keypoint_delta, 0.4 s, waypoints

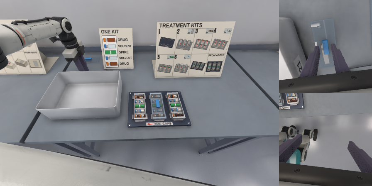R 362 165 84, 0 100 0, 98 0 -17, 128. L -337 450 520, 0 100 0, 3 0 100, 32. Base. Head 10 52. Camera 487, 0 79 61, 100 0 0

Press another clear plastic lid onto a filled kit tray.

R500501501 L500516500499500475501500525 B500500500 E501500
